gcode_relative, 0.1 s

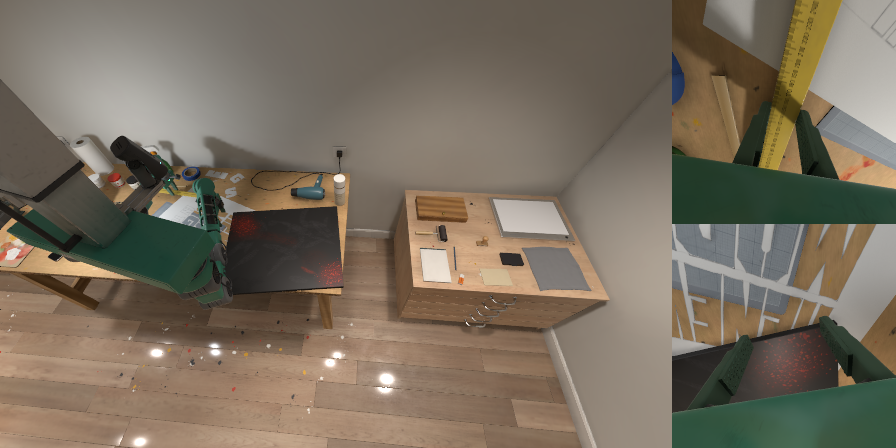R 454 87 839, 0 0 -100, 93 36 0, 90. L 578 512 788, 1 0 -100, -99 -11 -1, 33. Base. Camera -253 -823 2040, 57 20 -80, 30 -95 -2

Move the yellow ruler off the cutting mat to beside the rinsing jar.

T2 G91 G1 X-13.8 Y9.4 Z3.8 A0.2 B0.2 C3.6 S23.1
